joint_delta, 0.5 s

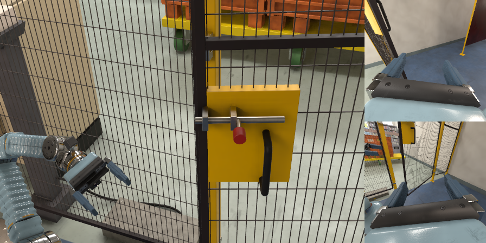R joints -10 -31 -31 111 52 71 75, 349 -299 882, 62 78 -7, 77 -58 27, 94. L joints -22 -55 -9 132 9 26 129, 314 252 881, 91 -41 -7, -41 -86 -29, 94. Torso joints 157. Camera 800 -362 1621, -34 74 -58, 92 39 -5

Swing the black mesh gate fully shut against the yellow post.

R501500502498500500502500 L502502502496503503499500 T553
